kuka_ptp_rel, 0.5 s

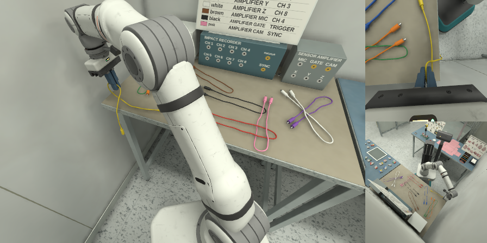R joints -32 32 70 -4 86 154, 563 293 70, -9 -14 -99, -85 52 0, 4. Torso joints 307. Base. Head -10 49. Camera 0 137 475, 64 -11 -76, -17 -98 0

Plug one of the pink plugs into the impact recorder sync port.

PTP_REL {A1 -0.09, A2 -0.93, A3 -0.39, A4 0.01, A5 1.30, A6 -0.02}
GRIP(6.0)
